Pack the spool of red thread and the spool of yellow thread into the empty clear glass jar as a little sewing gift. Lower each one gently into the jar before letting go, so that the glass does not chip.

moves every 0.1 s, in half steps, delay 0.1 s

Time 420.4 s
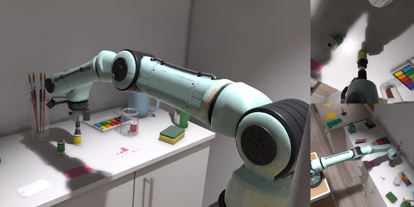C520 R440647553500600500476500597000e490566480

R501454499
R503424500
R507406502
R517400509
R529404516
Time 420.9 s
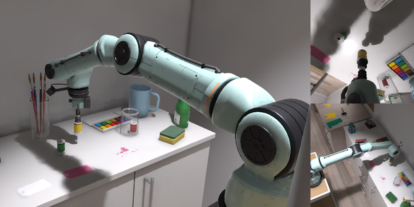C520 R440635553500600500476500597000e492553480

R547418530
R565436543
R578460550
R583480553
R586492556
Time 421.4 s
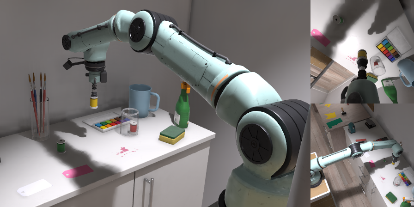C520 R454614563500600500476500597000e501542484

R585496555
R582500552
R575504547
R560510537
R540514525
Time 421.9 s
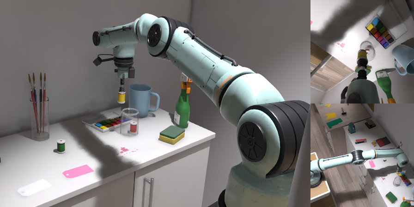C520 R477613578500600500476500597000e512547492

R521514513
R510514505
R506510500
R501508499
hold
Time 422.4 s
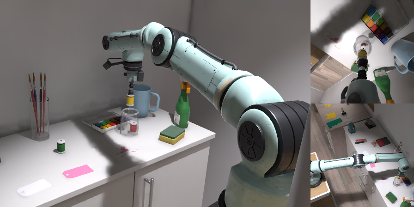C520 R483618582500600500476500597000e514553494

hold
R501496499
hold
R501500499
R500512497500498503500
R497528497501498507500
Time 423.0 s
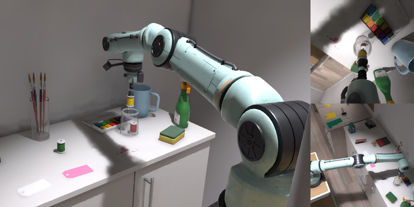C520 R483618582500600500476500597000e514554494

R494536497500500511500
R494538497498500513500
R494540497500500511500
R494540494501500510500
R496540496501500507500
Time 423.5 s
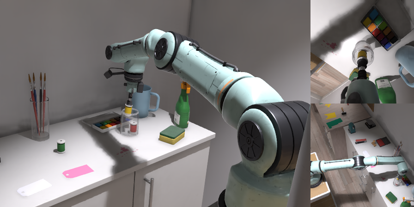C520 R482629582491600499475499597000e516557496

R499540499503500503500
R499538499504500496500
R496536496506500489500
R494530497507502485500
R494524497507502487500
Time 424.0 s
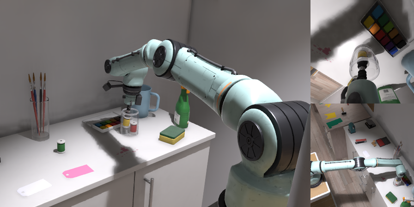C520 R481639581491600501475496597000e515562495

R497518497504500493500
R500512497
R500510497501500499500
R501508499
hold
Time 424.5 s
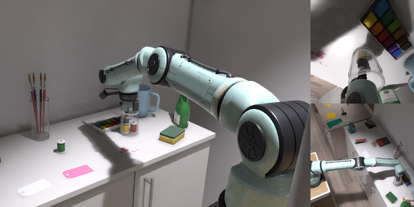C520 R480646581498600506475494597000e512566494

R501502499
hold
hold
R501500499500500500530
hold
hold
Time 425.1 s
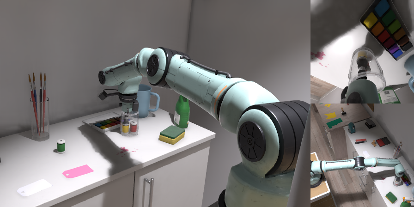C520 R480646581499600506475494597000e512566494

hold
hold
hold
hold
hold
R501486499
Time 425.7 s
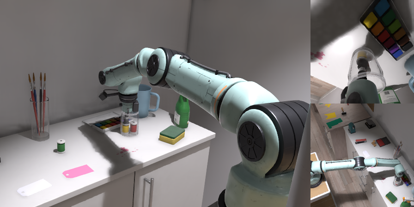C520 R480646581499600506476494597040e512566494

R501472499
R507458499
R510446502
R510430502
R504418499
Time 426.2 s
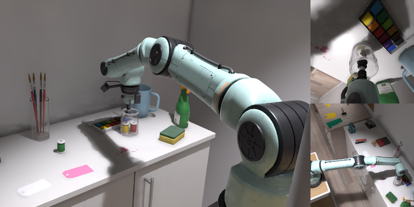C520 R482637582499600506476494597040e513559494

R501408499493500498500
R500406497489500497500
R500408497492500497500
R500414497
R502434496
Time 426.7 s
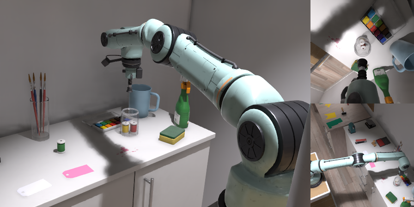C520 R482612582500600500475500597040e513551493

R502454496
R500476497
hold
hold
hold
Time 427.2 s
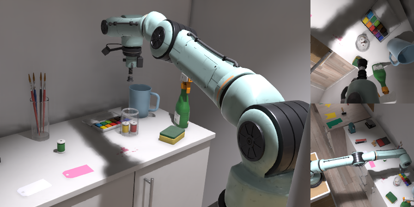C520 R482604582500600500475500597040e513548493

hold
hold
hold
hold
hold
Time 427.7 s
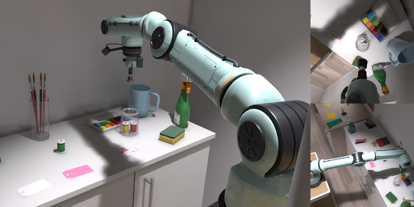C520 R482604582500600500475500597040e513548493

hold
